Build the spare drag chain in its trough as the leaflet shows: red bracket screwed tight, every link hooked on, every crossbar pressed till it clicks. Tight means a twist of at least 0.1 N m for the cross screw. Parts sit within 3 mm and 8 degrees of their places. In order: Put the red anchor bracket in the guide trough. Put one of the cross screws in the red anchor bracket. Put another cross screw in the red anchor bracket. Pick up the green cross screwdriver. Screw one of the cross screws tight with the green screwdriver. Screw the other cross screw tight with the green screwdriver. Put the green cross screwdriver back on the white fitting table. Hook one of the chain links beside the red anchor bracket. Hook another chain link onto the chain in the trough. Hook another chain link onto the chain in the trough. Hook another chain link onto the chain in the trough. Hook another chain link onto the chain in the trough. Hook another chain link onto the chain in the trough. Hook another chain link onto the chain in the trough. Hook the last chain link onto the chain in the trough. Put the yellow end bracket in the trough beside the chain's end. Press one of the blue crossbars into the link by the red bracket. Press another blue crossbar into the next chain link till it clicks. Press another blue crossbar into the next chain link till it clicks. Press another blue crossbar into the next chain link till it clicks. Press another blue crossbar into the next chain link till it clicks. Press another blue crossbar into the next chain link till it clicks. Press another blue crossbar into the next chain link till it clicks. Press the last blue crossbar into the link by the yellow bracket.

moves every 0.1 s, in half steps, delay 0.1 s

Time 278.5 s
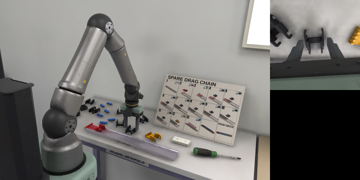C518 R499643520500600501589500455055e468511477

R498506499
R500504500500500500497
hold
hold
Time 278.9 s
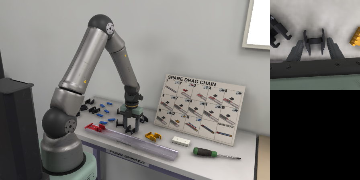C518 R499644520500600501589500455055e469512478

R500500500
hold
hold
R500500500500500500503
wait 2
R500500500500500500497
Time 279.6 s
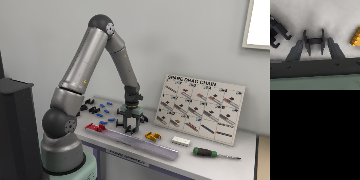C518 R499644520500600501589500454058e469512478

hold
R500500500500500500460
R500500500500500500460
R500500500500500500490
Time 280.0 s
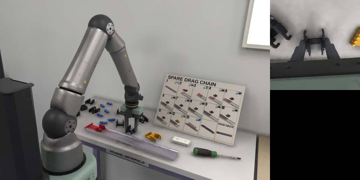C518 R499644520500600501589500454042e469512478

R500500500500500500490
R500500500500500500490
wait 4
R498490499
R497478498500498500500
R492464498500492500500
R489456496500484500500
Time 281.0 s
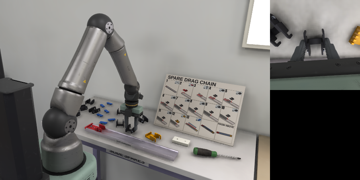C518 R498641520500600501590500456042e466509475

R485458494500474500500
R481466496500468500500
R479474497499466502500
R477480496499466502500
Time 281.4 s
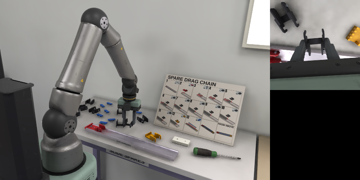C518 R494632519500600501598500479042e463505469

R478486494500466500500
R476488493500464500500
R476490493500464500500
R476492493500466500500
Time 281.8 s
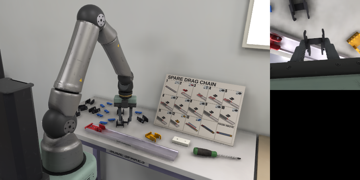C518 R489629518500600501600500506042e461503465

R476494493500466500500
R475494495500466500500
R474494497500466500500
R474492497500466500500
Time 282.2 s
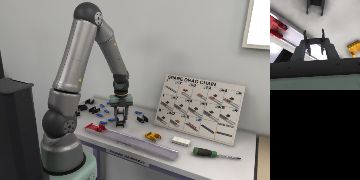C518 R484628517500600501596500529042e459501462

R475496495500466500500
R474500492499466502500
R476500493500466500500
R475500495500464500500
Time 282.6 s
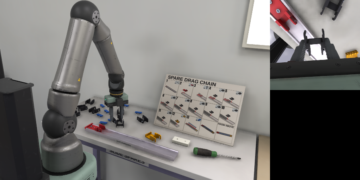C518 R478627515499600500583500556042e457500460

R471504495500464500500
R471506495500466500500
R468508496500466500500
R466510495500466500500
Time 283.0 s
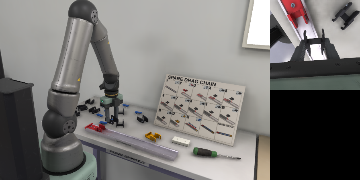C518 R473628514500600500568500574042e456500459

R467516493500470500500
R470520492500478500500
R481520496500488500500
R492516498
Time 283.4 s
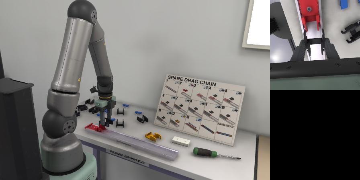C518 R466632513500600500551500586042e456500461

R497512498
R498508499
R498506499
R498504499
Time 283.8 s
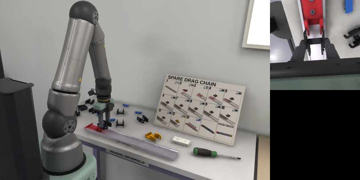C518 R465634513500600500551500586042e456501462

hold
hold
R502502501
hold
hold
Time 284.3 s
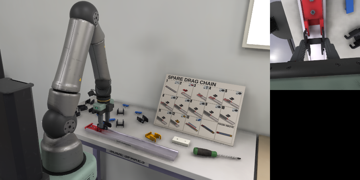C518 R465635513500600500551500586042e456501463

hold
R501502503500498500500
hold
hold
